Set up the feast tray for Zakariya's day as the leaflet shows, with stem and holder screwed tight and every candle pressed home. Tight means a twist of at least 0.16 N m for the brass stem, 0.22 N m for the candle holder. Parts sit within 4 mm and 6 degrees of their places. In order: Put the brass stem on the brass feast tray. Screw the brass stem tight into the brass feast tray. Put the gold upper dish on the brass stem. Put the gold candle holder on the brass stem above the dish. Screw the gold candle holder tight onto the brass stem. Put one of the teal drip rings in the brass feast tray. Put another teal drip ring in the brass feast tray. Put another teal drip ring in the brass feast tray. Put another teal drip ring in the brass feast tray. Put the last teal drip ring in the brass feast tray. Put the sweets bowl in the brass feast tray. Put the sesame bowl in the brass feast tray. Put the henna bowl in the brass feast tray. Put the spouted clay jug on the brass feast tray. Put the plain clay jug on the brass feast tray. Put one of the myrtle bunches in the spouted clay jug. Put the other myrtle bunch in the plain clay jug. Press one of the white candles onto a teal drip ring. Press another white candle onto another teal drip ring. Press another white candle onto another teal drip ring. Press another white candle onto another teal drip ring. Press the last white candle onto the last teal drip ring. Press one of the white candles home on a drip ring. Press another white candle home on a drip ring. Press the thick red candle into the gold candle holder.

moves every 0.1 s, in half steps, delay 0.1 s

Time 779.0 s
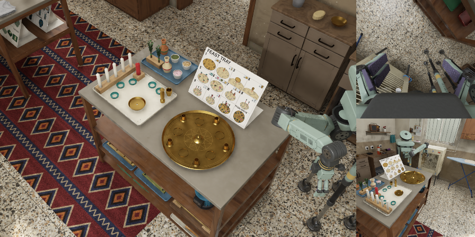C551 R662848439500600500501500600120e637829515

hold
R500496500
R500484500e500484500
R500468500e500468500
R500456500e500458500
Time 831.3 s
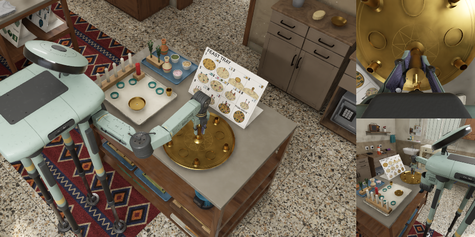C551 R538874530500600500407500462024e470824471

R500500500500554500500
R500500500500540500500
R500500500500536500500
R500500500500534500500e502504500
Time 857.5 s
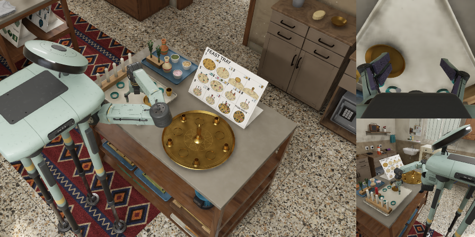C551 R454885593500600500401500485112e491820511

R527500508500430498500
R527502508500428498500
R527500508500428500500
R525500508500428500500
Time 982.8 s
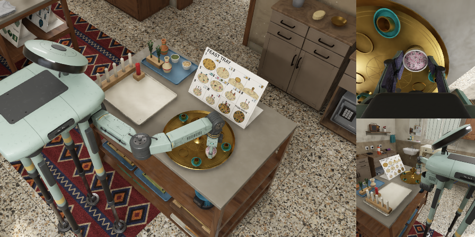C551 R554882503500600500479500402056e470825470

R500510500
R500510500
R500508500
hold
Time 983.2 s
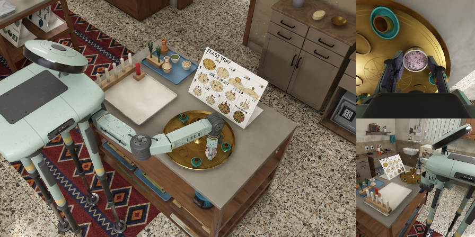C551 R554884503500600500479500402056e470826470

R500500500
hold
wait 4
R500498500500498500514
R500498500500498500511
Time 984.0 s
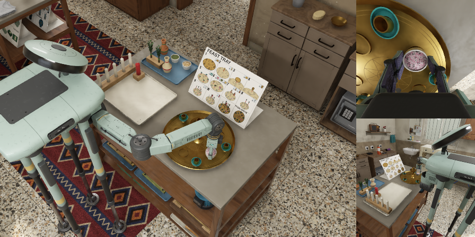C551 R554884503500600500479500402056e470826470

R500500500500500500500
hold
R500492500
R500472500
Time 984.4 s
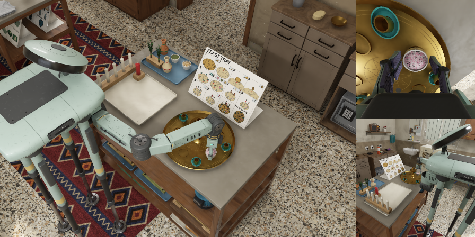C551 R554884503500600500480500402067e470826470

R500446502
R500418504
R497398508
R493390513
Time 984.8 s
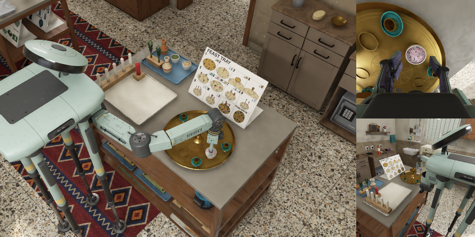C551 R554873504500600500480500402067e470820471

R488394525502498500500
R483398541
R477410556500496500500
R470420574
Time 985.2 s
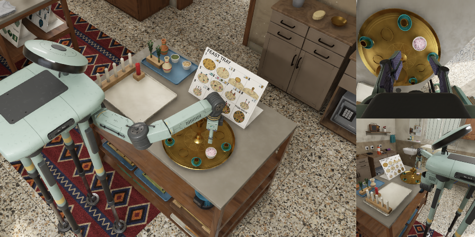C551 R551850509500600501481501402067e470809475

R465440583500496502500
R466456596500494500500
R466470602500494498500
R465482606498494494500
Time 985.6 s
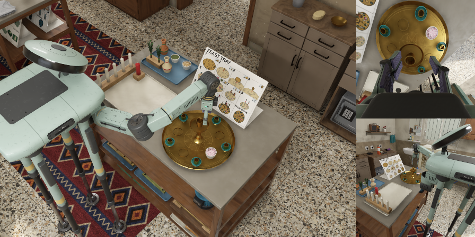C551 R544836527501600500484500401067e471802481

R468492604499494492500
R469500608501494490500
R471504610501494490500
R473508606499494490500
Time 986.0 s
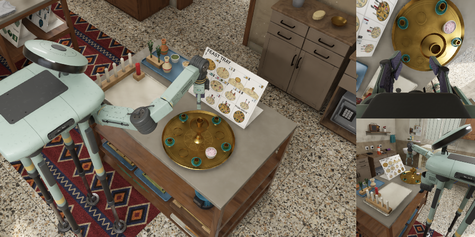C551 R537834550507600499489500401067e474798487

R475514608499492490500
R477516609501494490500
R479518611501494490500
R479520607501494490500e531514563
